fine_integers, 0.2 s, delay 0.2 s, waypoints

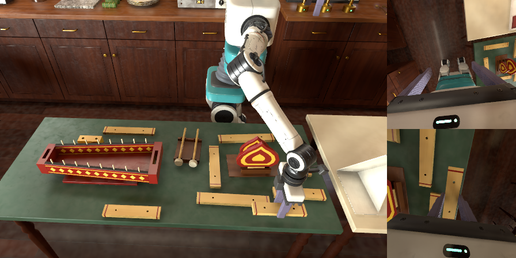R 136 -749 66, -1 0 -100, 4 -100 0, 41. L 305 -5 481, 0 0 -100, 0 -100 0, 128. Base. Camera -121 -1252 871, -5 73 -68, 100 8 0
13631,-74911,6619,-31379,-626,113,4119,30530,-511,48113,31412,20,9,12800,0,0,0

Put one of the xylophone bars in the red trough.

13738,-74782,10100,-31362,-628,126,3128,30529,-507,48115,31407,20,12,12800,-10,-5,0
